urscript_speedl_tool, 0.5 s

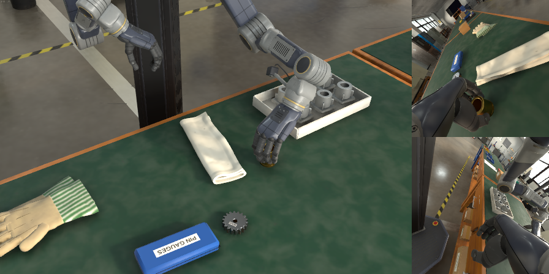R -181 665 1159, 0 100 0, 97 0 24, 32, tips 15 23 124, 21 70 125, 4 70 125, -12 71 121, -27 72 109. L 161 764 884, 0 100 0, 76 0 65, 34, tips 15 -22 124, 21 -70 126, 4 -71 125, -12 -66 122, -28 -68 109. Camera 797, 0 63 78, 100 0 0

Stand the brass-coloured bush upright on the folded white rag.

speedl(in_tool([0.000, 0.000, 0.000, 0.00, 0.00, 0.00]), a=5) # right
rq_move(170) # right
set_thumb([0.000, 0.000, 0.000]) # right
set_index([0.000, 0.000, 0.000]) # right
set_middle([0.000, 0.000, 0.000]) # right
set_ring([0.000, 0.000, 0.000]) # right
set_little([0.000, 0.000, 0.000]) # right
speedl(in_tool([-0.001, 0.001, -0.048, 0.00, 0.00, 0.00]), a=5) # left
rq_move(208) # left
set_thumb([0.001, -0.015, -0.004]) # left
set_index([-0.001, 0.009, -0.003]) # left
set_middle([0.000, 0.006, -0.002]) # left
set_ring([0.000, 0.002, 0.000]) # left
set_little([0.000, 0.002, 0.000]) # left
